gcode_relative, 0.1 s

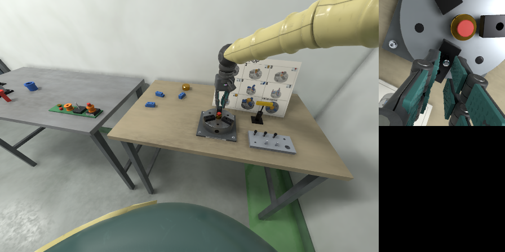R 657 358 111, 0 0 -100, -69 73 0, 17. Base. Head 44 44. Camera 110 58 522, 52 50 -69, 69 -72 0

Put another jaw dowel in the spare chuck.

G91 G1 X0.5 Y-18.4 Z4.2 A0.0 B0.0 C-0.2 S17.0
